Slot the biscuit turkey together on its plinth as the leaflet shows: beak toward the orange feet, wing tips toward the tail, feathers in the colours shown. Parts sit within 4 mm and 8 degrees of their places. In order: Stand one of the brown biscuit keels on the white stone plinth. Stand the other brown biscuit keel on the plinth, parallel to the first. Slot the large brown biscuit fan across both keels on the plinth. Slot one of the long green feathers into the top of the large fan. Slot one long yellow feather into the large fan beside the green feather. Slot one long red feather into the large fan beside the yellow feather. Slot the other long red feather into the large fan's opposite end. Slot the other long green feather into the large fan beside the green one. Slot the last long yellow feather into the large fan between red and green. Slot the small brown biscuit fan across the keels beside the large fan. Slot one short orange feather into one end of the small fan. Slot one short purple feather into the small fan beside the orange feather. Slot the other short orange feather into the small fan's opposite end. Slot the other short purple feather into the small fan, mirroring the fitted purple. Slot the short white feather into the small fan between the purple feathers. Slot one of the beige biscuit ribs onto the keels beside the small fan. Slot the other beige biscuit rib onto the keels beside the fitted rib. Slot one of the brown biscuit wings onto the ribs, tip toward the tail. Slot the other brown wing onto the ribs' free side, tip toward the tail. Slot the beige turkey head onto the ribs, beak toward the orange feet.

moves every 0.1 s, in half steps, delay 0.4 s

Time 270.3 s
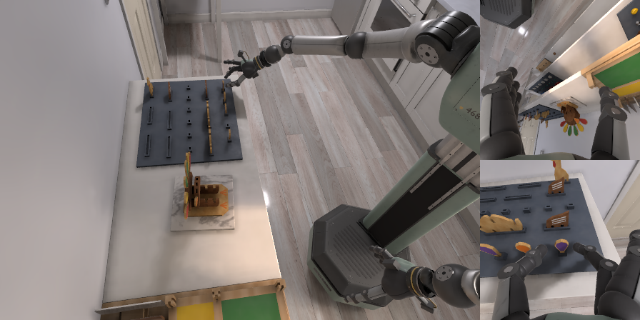C554 R499718517416553489488500599041t500470645i523602629m500529646r477603629e622651490 L595692296469591529431500428126t500576645i523426647m500426647r477426647e678600239

R496502500500500502500
hold
hold
hold
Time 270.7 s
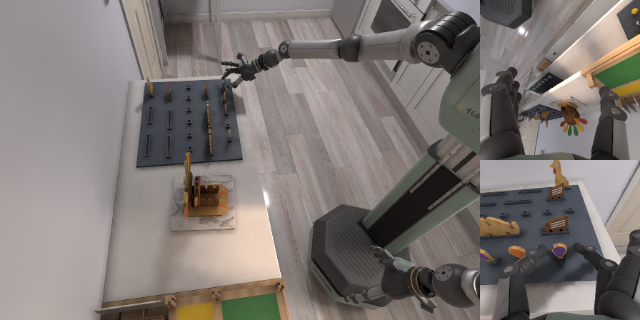C554 R496720518413547488487500599041t500470645i523602629m500529646r477603629e617652487 L595692296469591529431500428126t500576645i523426647m500426647r477426647e678600239

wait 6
R502496498t500501500m500499500
R504494496t500505500m500495500
R504494496t500508500m500492500
Rt500511500m500490500
Rt500502500m500498500
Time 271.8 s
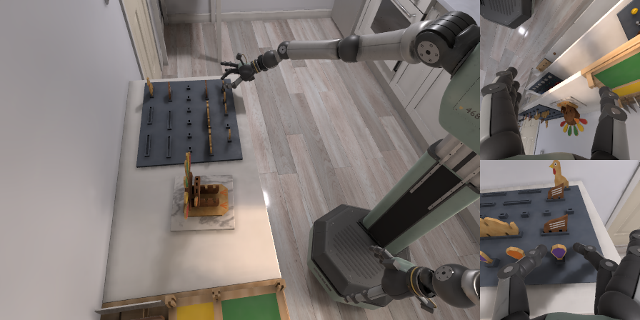C554 R496721518412547489487500599041t500470645i523602629m500529646r477603629e616652486 L595692296469591529431500428126t500576645i523426647m500426647r477426647e678600239

Rt500505499i500497503m500493498r500497502
Rt500502500i500501500m500498500r500500499
Rt500505500m500496500r500501499
Rt500501500m500499500r500502499
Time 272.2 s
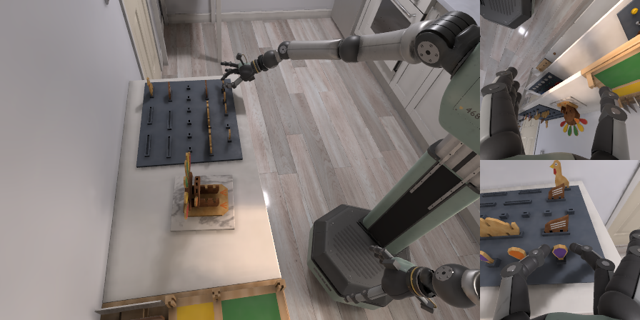C554 R496720517413547489487499599028t500476645i523602629m500522647r477603629e616653486 L595692296469591529431500428126t500576645i523426647m500426647r477426647e678600239

Rt500502499i500498502m500496499r500498502
Ri500497503r500494505
Rt500503499i500496503m500495499r500494505
Rr500494505
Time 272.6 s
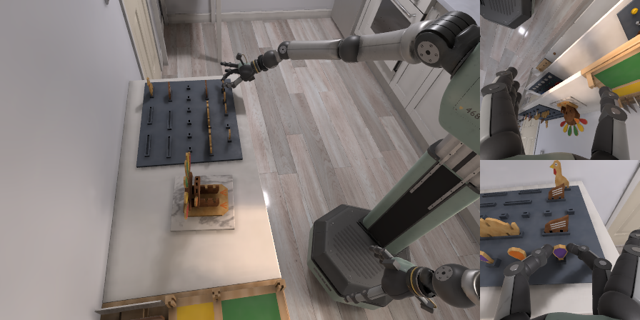C554 R496720517412547489487500599021t500480645i523602629m500518646r477602629e616653486 L595692296469591529431500428126t500576645i523426647m500426647r477426647e678600239

Ri500497502m500496499r500494505
Ri500495503
Ri500495504r500498501
Rt500503499i500496503r500501499
